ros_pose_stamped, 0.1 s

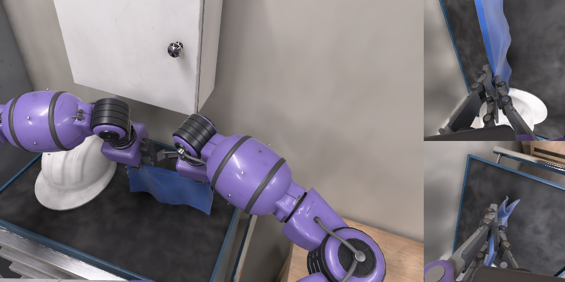R 637 -48 1109, 39 4 -92, -91 -11 -39, 2. L 615 126 1111, 39 5 -92, -91 -11 -39, 2. Camera 112 -208 1740, 72 19 -67, 33 -94 8
right_pose: {position: {x: 0.6368, y: -0.0478, z: 1.1085}, orientation: {x: -0.733, y: 0.651, z: -0.133, w: 0.147}}
right_gripper: {position: 0.0020}
left_pose: {position: {x: 0.6149, y: 0.1259, z: 1.1107}, orientation: {x: -0.733, y: 0.649, z: -0.133, w: 0.151}}
left_gripper: {position: 0.0019}

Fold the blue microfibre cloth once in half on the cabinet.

right_pose: {position: {x: 0.6340, y: -0.0473, z: 1.1065}, orientation: {x: -0.733, y: 0.645, z: -0.145, w: 0.162}}
right_gripper: {position: 0.0053}
left_pose: {position: {x: 0.6131, y: 0.1262, z: 1.1086}, orientation: {x: -0.730, y: 0.647, z: -0.146, w: 0.165}}
left_gripper: {position: 0.0051}
